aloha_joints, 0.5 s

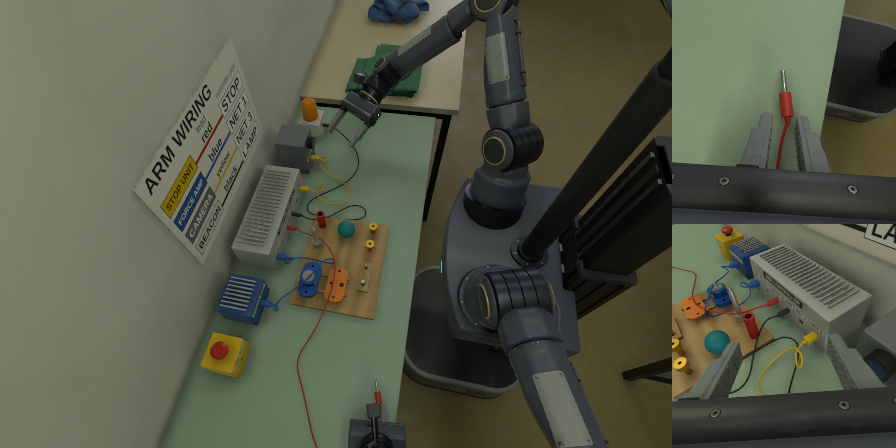R joints 50 29 28 103 46 47 59, 511 -244 204, 48 75 -45, 85 -53 0, 80. L joints 107 61 79 100 134 -75 -100, 288 438 53, 8 -57 -82, -99 -15 0, 21. Torso joints 504. Base. Camera 288 509 982, 19 -49 -85, -97 -22 -8
[1.864, 1.061, 1.379, 1.739, 2.333, -1.311, -1.744, 0.19, 0.877, 0.515, 0.495, 1.801, 0.796, 0.824, 1.025, 0.72, 0.504, 0.000, 0.000, 0.000]

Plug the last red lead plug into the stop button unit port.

[1.916, 1.097, 1.320, 1.861, 2.277, -1.103, -1.594, 0.19, 0.877, 0.515, 0.494, 1.800, 0.795, 0.823, 1.025, 0.72, 0.504, 0.000, 0.000, 0.000]
